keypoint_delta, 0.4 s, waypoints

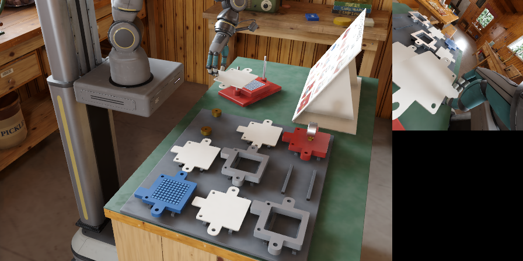R 69 513 1121, 4 100 -5, -62 -1 -78, 23, tips 12 21 105, 18 56 105, 4 57 106. Base. Camera 657, 0 55 84, 100 1 0

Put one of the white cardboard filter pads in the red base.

R484493616491500486505501513t501515496i500491497m500495499
